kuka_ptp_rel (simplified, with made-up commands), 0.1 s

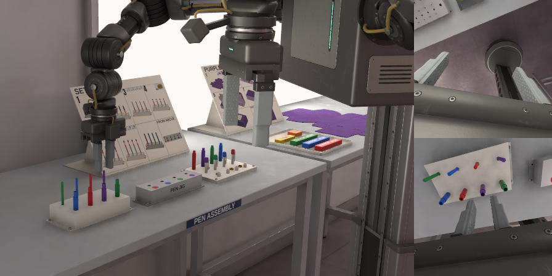R joints 89 38 -119 90 -60 -1 18, 532 -332 999, 0 0 -100, -83 -55 0, 26. L joints -31 134 26 119 -60 25 148, 434 414 1271, 0 0 -100, 0 -100 0, 110. Torso joints 938. Base. Camera 730 1197 1465, -29 -93 -25, -96 29 3

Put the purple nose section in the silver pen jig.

R: PTP_REL {A1 -0.91, A2 -0.21, A3 -0.08, A4 -0.68, A5 0.67, A6 -0.36, A7 -0.38}
L: PTP_REL {A1 0.17, A2 0.01, A3 0.01, A4 0.04, A5 -0.08, A6 0.12, A7 0.01}
SET_torso({t1 -0.9})
